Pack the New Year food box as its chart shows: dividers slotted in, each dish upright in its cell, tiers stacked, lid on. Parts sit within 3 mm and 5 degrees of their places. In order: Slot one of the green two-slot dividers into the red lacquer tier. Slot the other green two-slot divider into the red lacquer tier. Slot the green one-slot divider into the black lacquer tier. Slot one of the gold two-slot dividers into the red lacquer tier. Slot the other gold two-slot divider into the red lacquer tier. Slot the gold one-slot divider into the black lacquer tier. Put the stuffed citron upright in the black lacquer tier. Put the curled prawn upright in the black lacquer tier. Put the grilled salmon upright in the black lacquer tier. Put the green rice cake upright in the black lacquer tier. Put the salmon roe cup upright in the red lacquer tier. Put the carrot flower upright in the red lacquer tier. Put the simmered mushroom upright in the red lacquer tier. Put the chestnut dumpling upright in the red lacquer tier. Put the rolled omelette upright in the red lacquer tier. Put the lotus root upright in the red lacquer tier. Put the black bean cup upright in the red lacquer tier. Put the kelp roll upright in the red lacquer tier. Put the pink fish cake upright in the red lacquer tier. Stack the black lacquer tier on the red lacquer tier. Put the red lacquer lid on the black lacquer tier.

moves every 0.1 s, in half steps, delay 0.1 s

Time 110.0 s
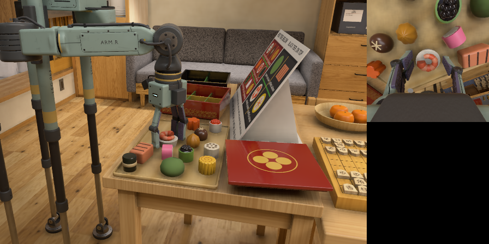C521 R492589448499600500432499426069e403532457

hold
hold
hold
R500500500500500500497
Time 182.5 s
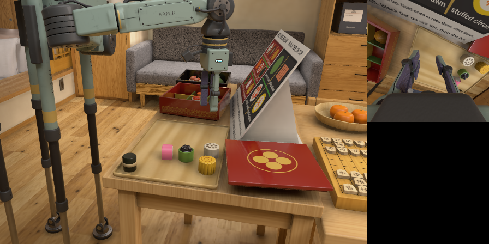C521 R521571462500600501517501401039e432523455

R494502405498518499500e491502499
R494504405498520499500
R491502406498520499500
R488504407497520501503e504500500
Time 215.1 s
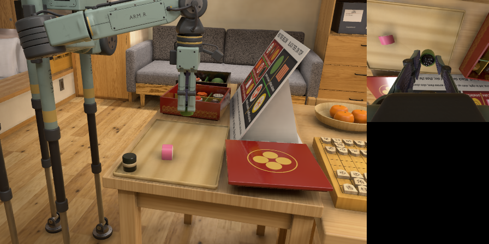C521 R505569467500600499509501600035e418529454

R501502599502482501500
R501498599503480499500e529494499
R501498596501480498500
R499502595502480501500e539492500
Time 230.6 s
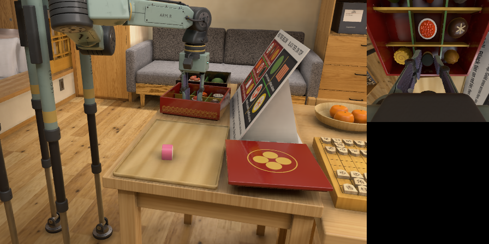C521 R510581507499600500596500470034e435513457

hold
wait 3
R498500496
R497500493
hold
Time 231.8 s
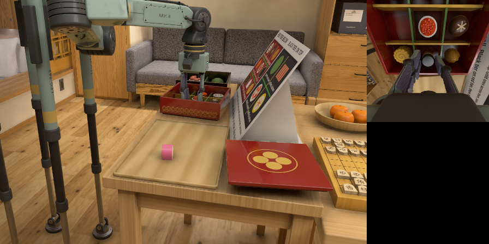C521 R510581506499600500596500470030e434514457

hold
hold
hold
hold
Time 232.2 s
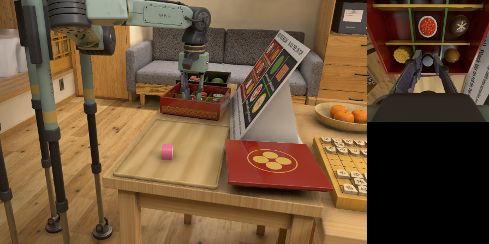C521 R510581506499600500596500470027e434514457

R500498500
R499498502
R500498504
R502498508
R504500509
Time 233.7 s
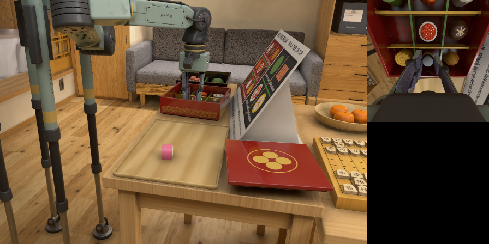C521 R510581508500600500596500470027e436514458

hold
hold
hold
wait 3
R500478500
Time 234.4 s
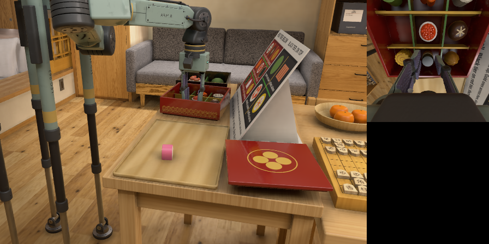C521 R510581508500600500596500470034e436514458

R498458496e488480504
R494452475500496500500
R490460450500494500504
R486480426500492500500e446510496
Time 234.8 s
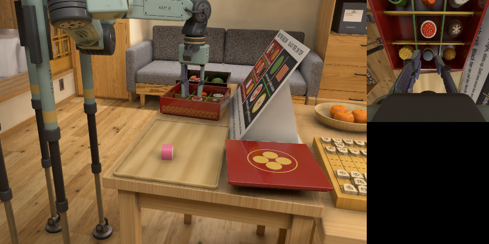C521 R509573505500600500596500472034e431511458

R481496414500492500500
R480500409500492500497e445522495
R480498404500492500500
R480500402500492500500e453518500
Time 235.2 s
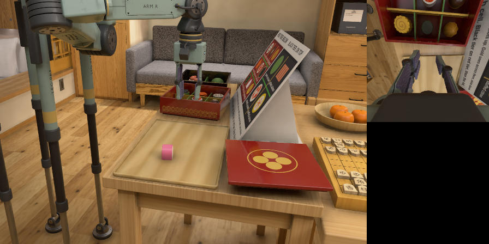C521 R505571486500600500598500478035e419516457

R479502406499492502500
R480502404497492501500e467514501
R480502404498490499500
R480502402498490499500e476512502
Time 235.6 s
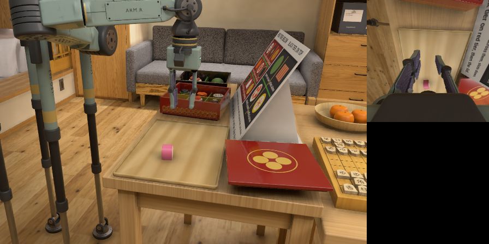C521 R501572465500600500599500484036e411520457

R480502404499492502505
R479500403497492501500
R478504405498492499500e490510501
R481510412498492499496
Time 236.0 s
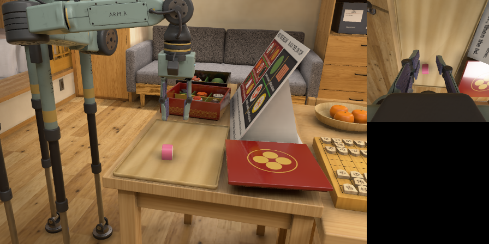C521 R496572444500600500600500491040e408523457

R484518421498492499500
R491528453
R495534481499498502500e499512497
R499538497
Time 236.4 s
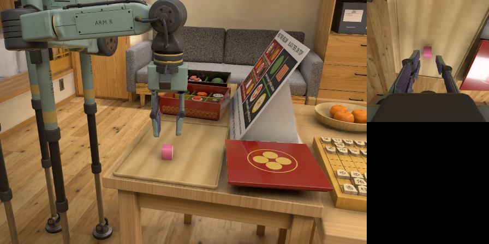C521 R493577431500600501600500495037e407527456

R502542501
R500542500
R500538500
R500522500
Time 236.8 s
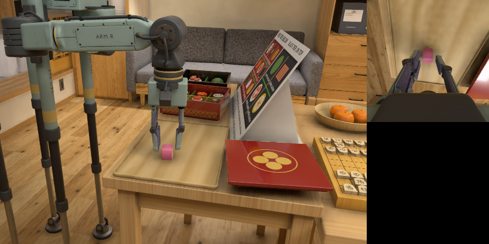C521 R493586430499600500600501496037e407531456

hold
hold
hold
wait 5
R500500500500500500484
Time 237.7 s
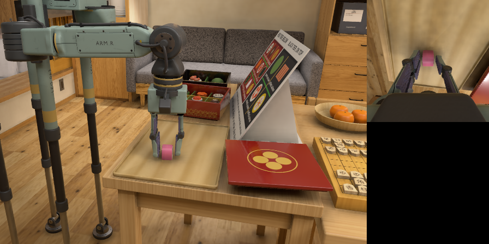C521 R493587430500600500600500496037e407532456

hold
hold
hold
hold
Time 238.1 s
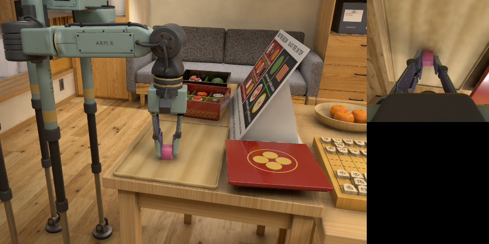C521 R493587430500600500600500496022e407532456

hold
hold
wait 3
R502476501e501482503
R501450503
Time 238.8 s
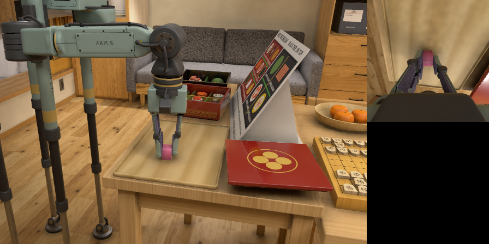C521 R493587430500600500600500496022e407530456

R500424504500502500500
R500418512500504500500e503456507
R503436537500506500500
R505464566500506500500
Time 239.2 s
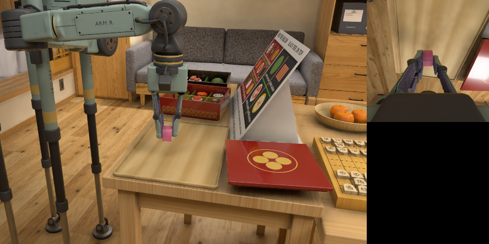C521 R493571433500600500600500494022e407522457

R506490587500506500500e489486507
R505498596500506500500
R505498601502506501500e495486504
R505498601502506501500
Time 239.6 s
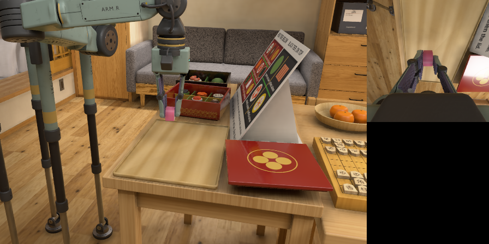C521 R495569452500600499599500489022e405519459

R504500603502506501500e506484501
R505502605503506499500
R506500604503508499500e518482501
R507502602502508501500
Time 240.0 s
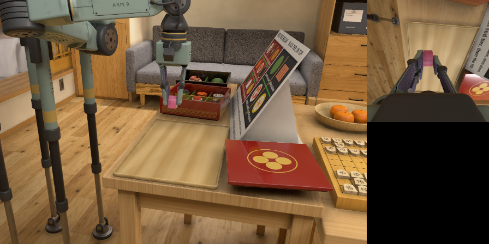C521 R496568474500600499599500484022e408516459

R508502603502506501500e535476500
R509502601503506499500
R509500601501508498500e548474501
R510500599500508500500e561490495
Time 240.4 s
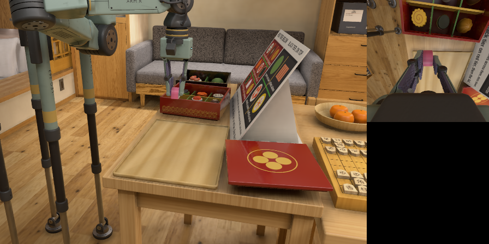C521 R497569496500600499598500479022e416510459

R509502601502508501500e574506493
R507504597503508499500
R506508595503506499500e583510498
R505514585502506501500e583514498
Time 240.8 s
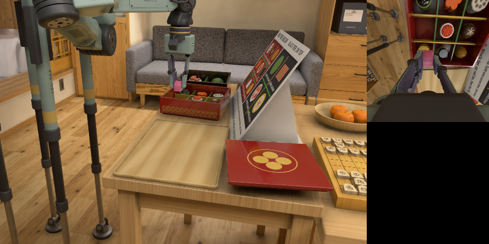C521 R499569517500600499596500473022e433510458

R504528551
R502536520501502498500
R500536504
R499534502
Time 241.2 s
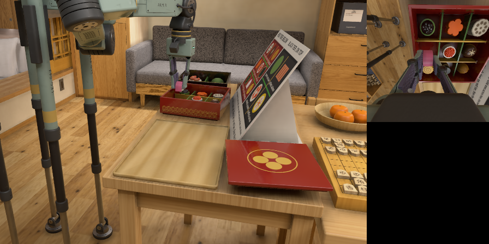C521 R500575526500600499596500471022e441513458

R500530500
R500530500
R498530499
R499530497e501506498
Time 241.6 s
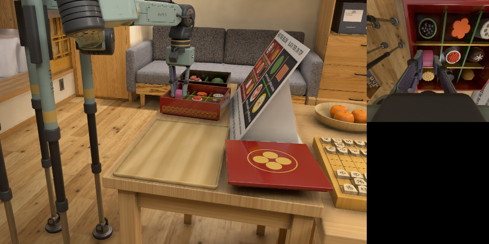C521 R500582526500600500596500471022e441517457

R501516498
R500504500
hold
hold
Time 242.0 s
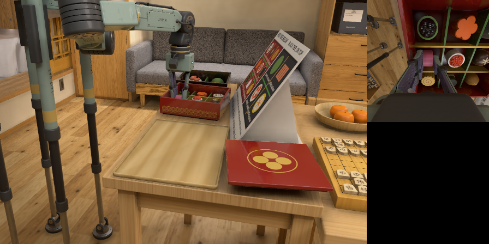C521 R499585526500600500596500471022e442517457

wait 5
R500500500500500500507
hold
hold
hold
hold
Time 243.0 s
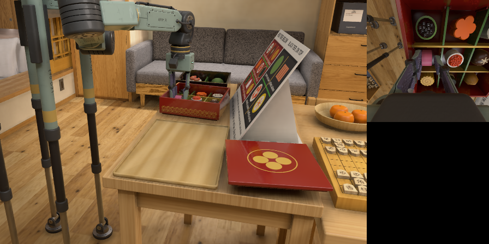C521 R500585526500600500596500471029e442517457

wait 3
R500494500
R500484500
R500468500
R501454498500498500500
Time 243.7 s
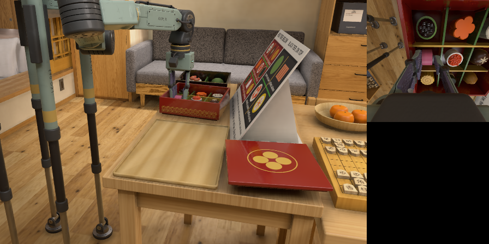C521 R499583526500600500596500471029e441516457

R502446501500488500500
R503446507499478502503
R508466514499470502500e519492507
R511486521502466501496
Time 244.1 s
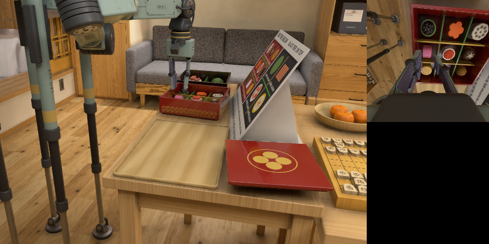C521 R500572527500600499598500482032e442513458

R512496523502464501500
R513498524500464500495
R513500524500464500500e538502506
R512500526500464500500
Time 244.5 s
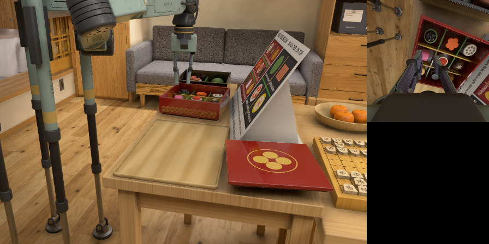C521 R503571532500600500600500509025e450515460

R512500523500464500500
R512500523500464500497
R513498524500464500500
R513498524500464500500e533506511
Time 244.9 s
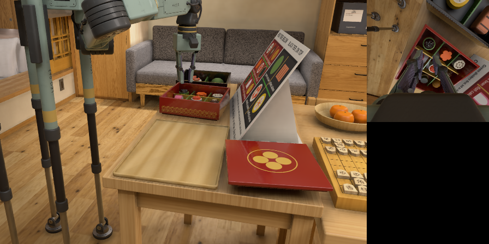C521 R505571537499600500594501535022e459517461

R512498523500464500500
R511500525501464498500
R512500526501464498500
R511502528500464500497e536506514
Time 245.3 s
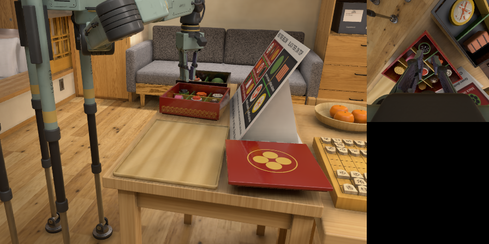C521 R508570542500600500581500559022e466519464

R511502528500464500500
R511502528500464500500
R513502529500464500500
R515502530500464500500
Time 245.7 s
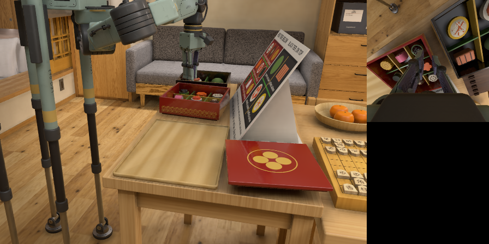C521 R510571548500600500562501579019e474521468

R515504530500464500500e534506521
R513504529500464500500
R513504529500464500503
R511506525501466498500
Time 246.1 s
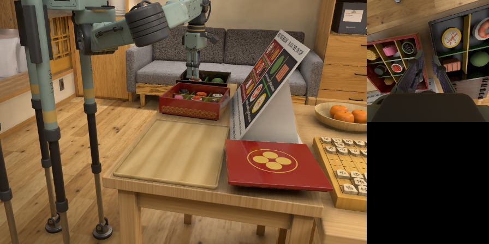C521 R514571555500600499538501592019e482523473

R507516516501472498500
R502522508500480500496e507512504
R502516504
hold
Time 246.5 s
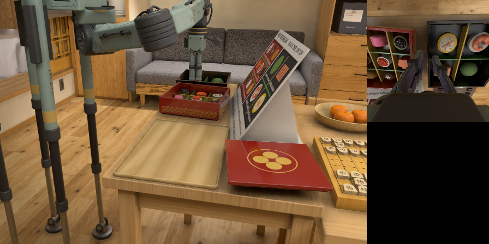C521 R515575558500600499520501598018e484525474

R500498500
hold
hold
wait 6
R501508498
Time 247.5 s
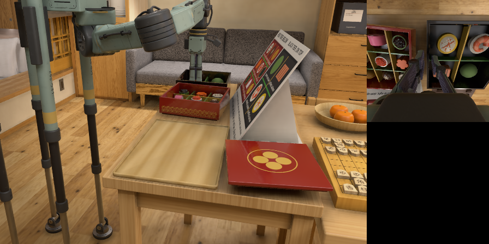C521 R515575558500600499520501598017e484525474

R503516499
R502524501
R502528501
R500530500
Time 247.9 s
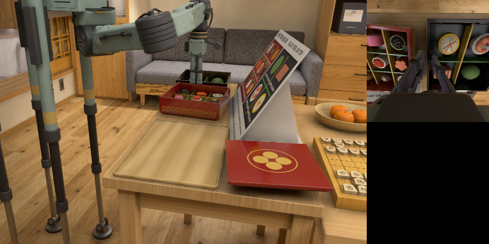C521 R515579558500600499520501598017e484528474

R500526500
R501522498
R501516498e498502496
R500510500
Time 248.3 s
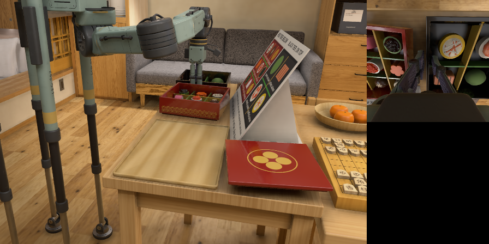C521 R515584558500600500520501598017e485530473

hold
R500500500
hold
hold
hold
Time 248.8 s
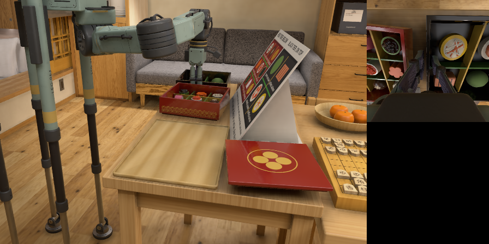C521 R516585558500600499520501598017e484530473

R500500500500500500483
hold
hold
hold
hold
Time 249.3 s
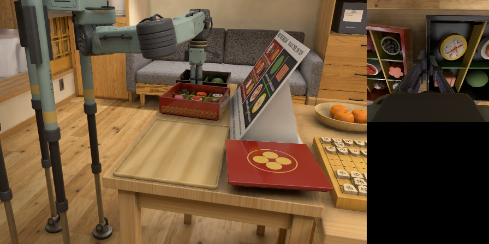C521 R516585558500600500521500598006e484530473

hold
hold
hold
hold
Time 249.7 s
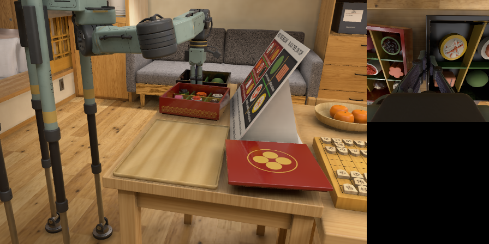C521 R516585558500600499521501598006e484530473

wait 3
R500498500
R500494500
R500492500
R500490500
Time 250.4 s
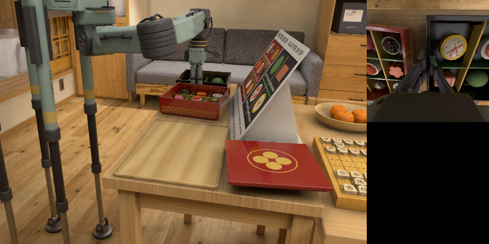C521 R516584558500600499521501598006e485530474

R500488500
R500486500
R500486500
R499484502
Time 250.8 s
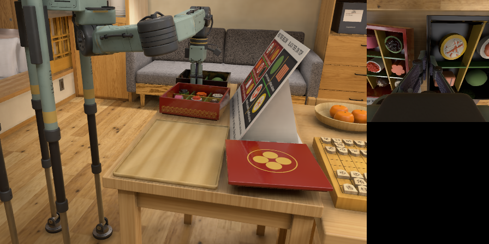C521 R516582558499600498520502598006e485529474

R499484502
R501482503505500499500
R501486503
R500490500
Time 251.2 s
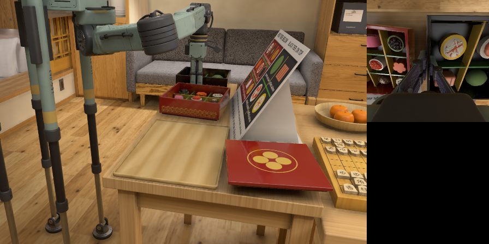C521 R515580558499600499520501598006e485528474

R498494499504500498500
hold
R499496502505500499500
hold
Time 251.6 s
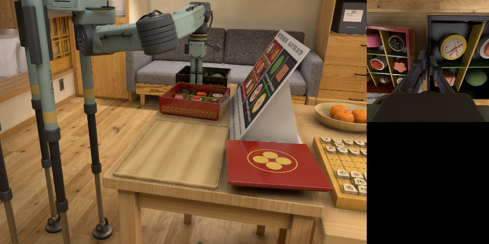C521 R515579558499600500520500598006e485528474

hold
R500498500504500498500
hold
R500496500
hold
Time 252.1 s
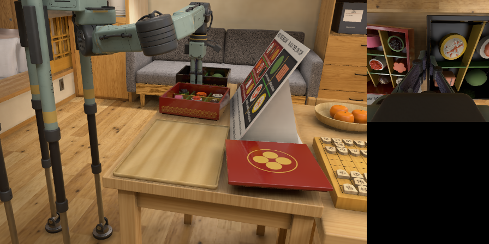C521 R515579558500600500520500598006e484528474

hold
R500494500
R500492500
R500486500
R500480500
R500474500505500499500
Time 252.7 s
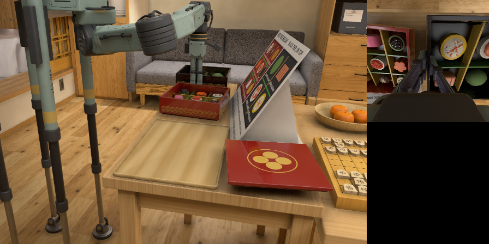C521 R515578558500600500520500598006e484527474

R500468500e496482500
R500462500
R502458501504500498500
R500460493505500499500
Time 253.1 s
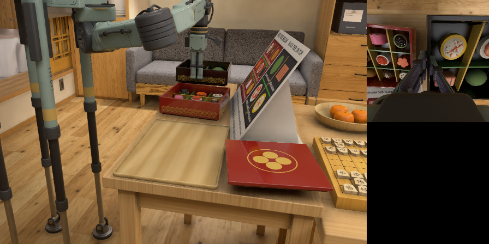C521 R515571558500600501520499598006e484524474

R499460486507502497500
R494472471
R491486457503504499500e459498475
R490494450503504499500e443480471
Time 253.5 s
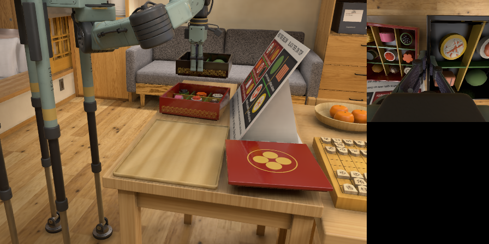C521 R515565553501600502521498598006e478523470

R490498447503504499500e435478468
R487496443504506498500
R488496442504506498500
R491496441503504499500e445514474
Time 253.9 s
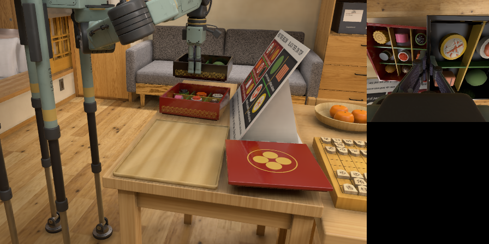C521 R512565541501600503525497597006e465522463

R491498441503504499500
R488496442501506498500e438498479
R487496443e432480485
R489498449504502498500
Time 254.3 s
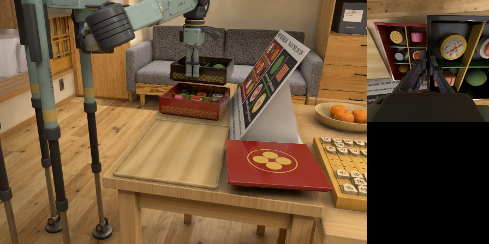C521 R510565529500600502528498596006e452520458

R490502450504502498500e447510487
R492502455
R493502461
R493502465
